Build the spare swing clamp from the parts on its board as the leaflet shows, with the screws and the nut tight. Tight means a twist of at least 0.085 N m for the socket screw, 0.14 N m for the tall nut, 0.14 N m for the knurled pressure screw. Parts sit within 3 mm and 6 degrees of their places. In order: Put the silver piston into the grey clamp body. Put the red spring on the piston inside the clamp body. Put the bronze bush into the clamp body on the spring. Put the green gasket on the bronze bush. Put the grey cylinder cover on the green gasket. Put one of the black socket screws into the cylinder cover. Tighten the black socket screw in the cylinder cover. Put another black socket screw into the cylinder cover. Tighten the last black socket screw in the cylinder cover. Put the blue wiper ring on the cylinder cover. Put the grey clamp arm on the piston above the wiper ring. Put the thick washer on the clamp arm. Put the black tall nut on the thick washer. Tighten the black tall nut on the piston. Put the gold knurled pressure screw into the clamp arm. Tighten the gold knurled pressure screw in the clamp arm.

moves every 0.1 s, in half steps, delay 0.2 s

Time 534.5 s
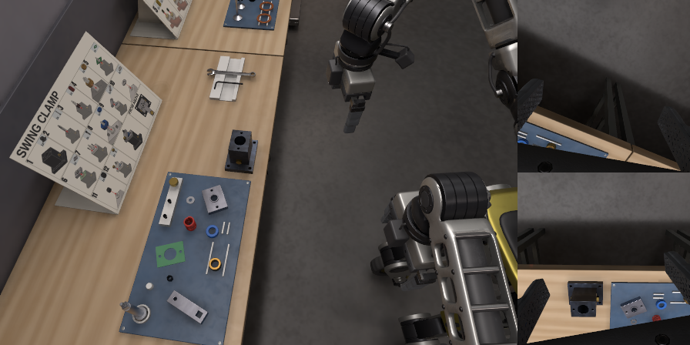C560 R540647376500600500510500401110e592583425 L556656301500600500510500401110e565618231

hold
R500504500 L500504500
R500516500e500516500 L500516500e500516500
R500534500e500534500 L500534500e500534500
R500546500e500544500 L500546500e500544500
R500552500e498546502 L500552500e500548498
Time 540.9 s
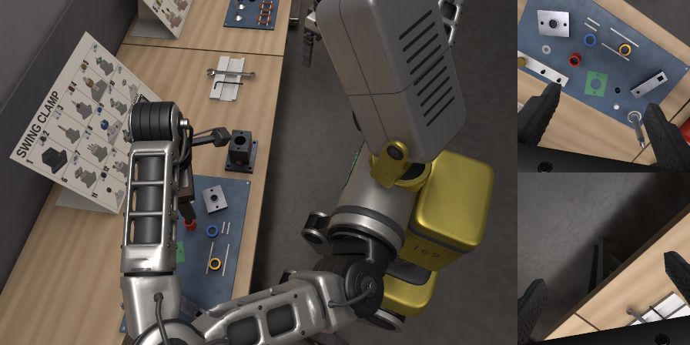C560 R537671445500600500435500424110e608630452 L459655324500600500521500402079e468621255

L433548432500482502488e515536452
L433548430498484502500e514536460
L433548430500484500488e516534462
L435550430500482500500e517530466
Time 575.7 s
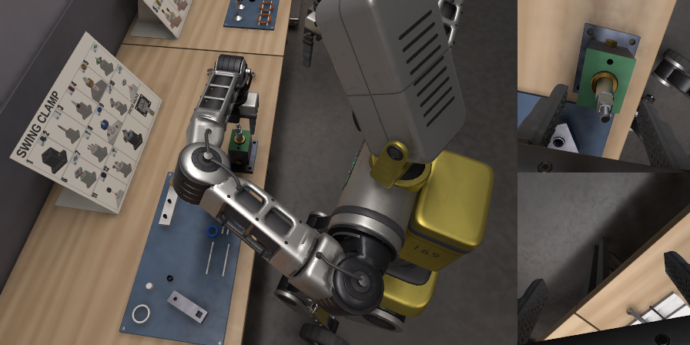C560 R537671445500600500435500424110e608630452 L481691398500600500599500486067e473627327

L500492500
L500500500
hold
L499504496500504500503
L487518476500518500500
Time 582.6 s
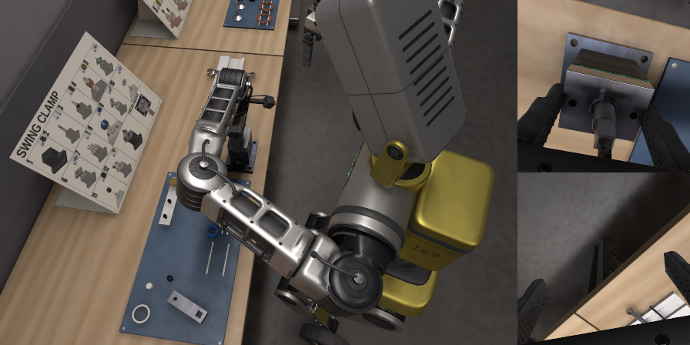C560 R537671445500600500435500424110e608630452 L481706398500600500486500401072e471639328

hold
hold
hold
L500490498
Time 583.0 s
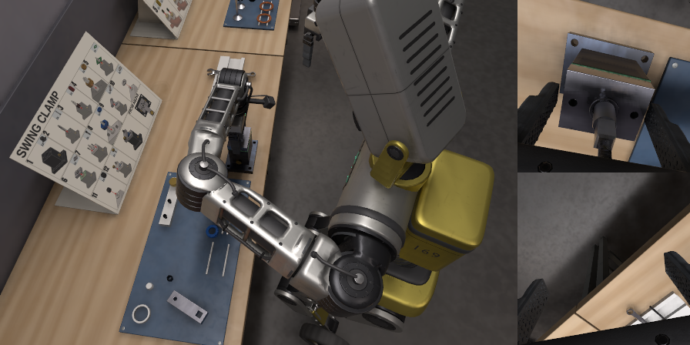C560 R537671445500600500435500424110e608630452 L481705398500600500486500401083e471639328

L500468498
L500446500
L500428500
L500428500
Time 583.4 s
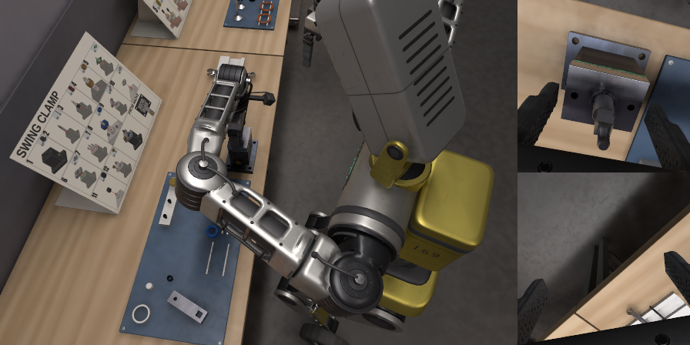C560 R537671445500600500435500424110e608630452 L481699398500600500486500401083e471635327

L502440500
L500462500
L500484500
hold
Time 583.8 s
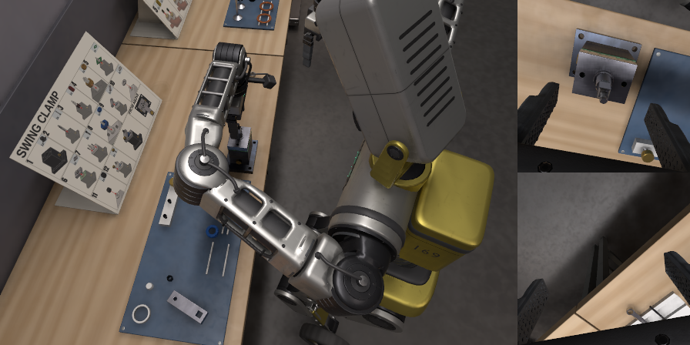C560 R537671445500600500435500424110e608630452 L481686398500600500486500401083e472629327

hold
L475500476500484500494
L449502448500468500484
L431508431502458500500
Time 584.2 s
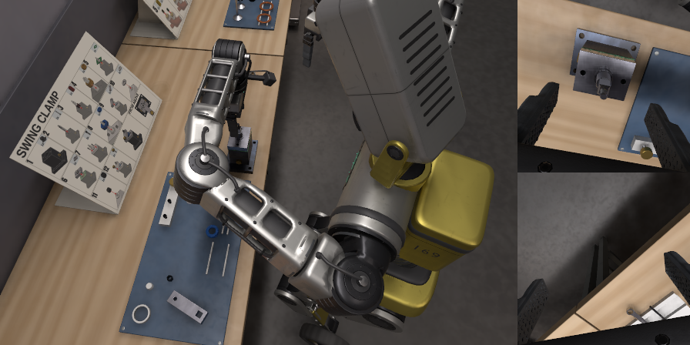C560 R537671445500600500435500424110e608630452 L479686396500600500491500400077e471629325

L424516424500452500490
L424530422500450500500e469502423
L426542423500450500491
L426544425500450500500
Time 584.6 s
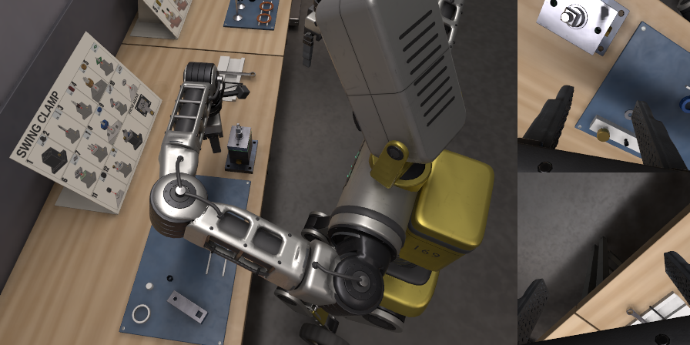C560 R537671445500600500435500424110e608630452 L463689380500600500526501403057e463629308

L426546427498450500490
L428548427498450500500
L428548427500450500491
L428546425500450500500
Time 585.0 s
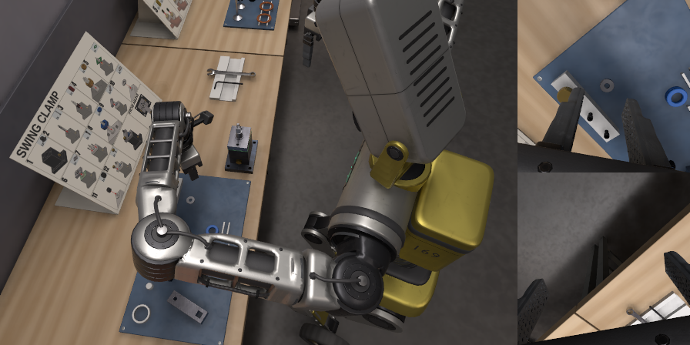C560 R537671445500600500435500424110e608630452 L447700364500600500561500421038e459634293

L431546430500452500494
L452546453500460500500
L475544476500470500500
L491528491500484502500
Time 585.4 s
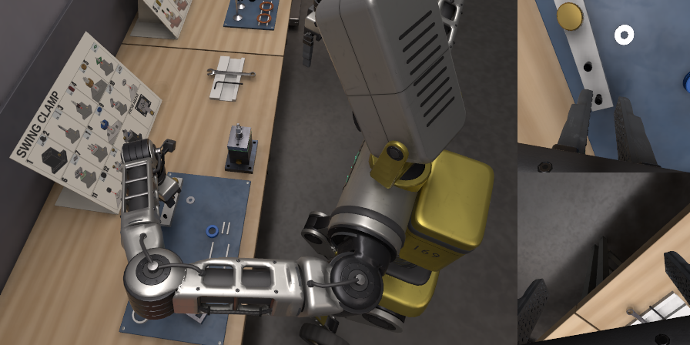C560 R537671444500600500435500424110e608630452 L433710349500600500585500447023e457639283

hold
L500500500
L500500502500500500500
hold
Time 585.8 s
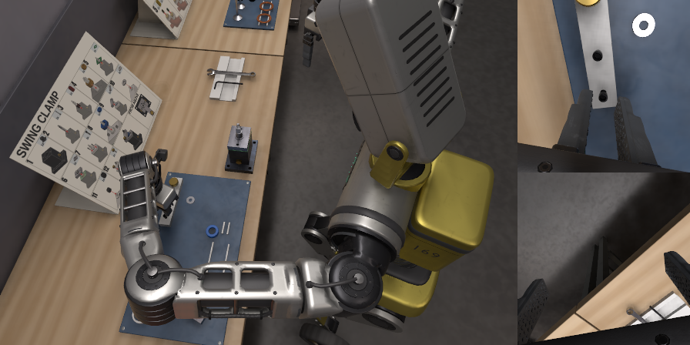C560 R537671445500600500435500424110e608630452 L432714348500600500588500453023e457641283

L502502500
L500516500e499502506
L500530498e499506504
L500528500
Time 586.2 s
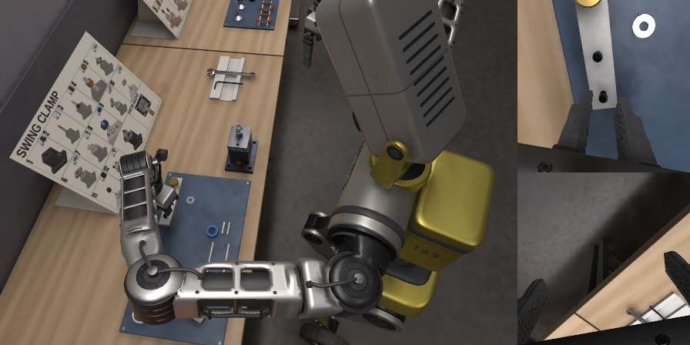C560 R537671445500600500435500424110e608630452 L432715348500600500588500453023e457641283

L500520500
L500510500
L500504500
hold
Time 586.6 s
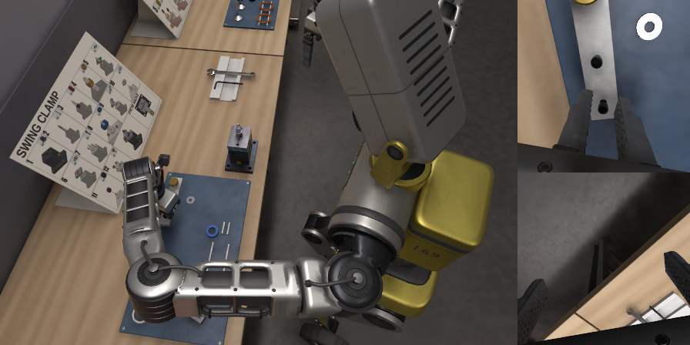C560 R537671445500600500435500424110e608630452 L432720348500600500588500453023e457643284

L500500500500500500477
hold
hold
hold
